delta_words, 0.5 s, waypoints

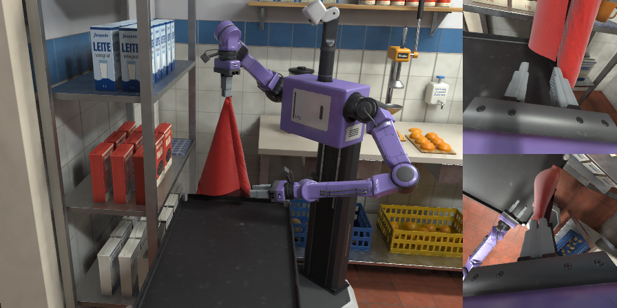R -9 337 1540, 0 100 0, -62 0 78, 2. L 109 709 1495, -95 18 27, 27 0 96, 36. Camera 1651, 1 35 94, 100 -3 0

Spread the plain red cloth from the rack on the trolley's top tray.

R right 0 open 3 L left 33 down 3 away 32 ccw 4
